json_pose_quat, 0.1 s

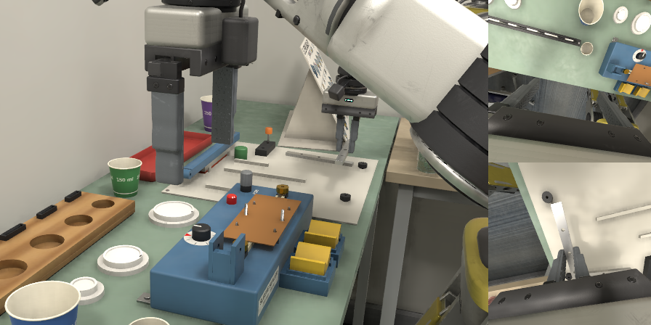R 267 -361 908, 0 0 -100, 100 0 0, 15. L 302 394 1112, 0 0 -100, 0 -100 0, 110. Base. Camera 122 837 1261, 28 -90 -32, -95 -31 4
{"right": {"position": [0.267, -0.361, 0.908], "rotation": [0.002, 0.709, 0.706, 0.000], "gripper": 0.015}, "left": {"position": [0.302, 0.394, 1.112], "rotation": [0.000, 1.000, 0.001, 0.000], "gripper": 0.110}, "base": [0.000, 0.000, 0.000]}

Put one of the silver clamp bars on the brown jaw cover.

{"right": {"position": [0.273, -0.339, 0.944], "rotation": [0.000, 0.709, 0.705, -0.001], "gripper": 0.000}, "left": {"position": [0.303, 0.393, 1.112]}}
